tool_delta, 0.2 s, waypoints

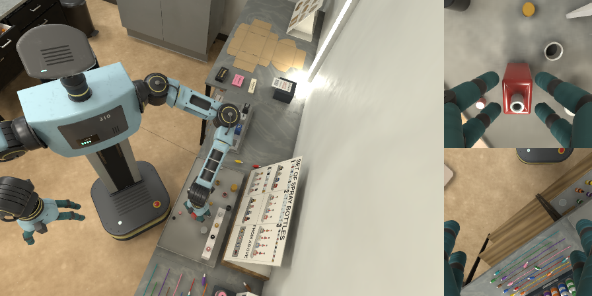R -369 800 189, 0 100 0, 85 0 52, 112, tips 19 -66 131, 19 66 131, -19 66 131, -19 -66 131. L 35 1135 337, 0 100 1, 73 0 -68, 35, tips 19 24 132, 19 -27 131, -19 -26 131, -19 27 131. Base. Camera 1198, 11 86 50, 99 -13 0

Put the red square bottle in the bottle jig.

R500500500 L500500503500500500489t500494500i500506500m500505500r500495500 B500500500
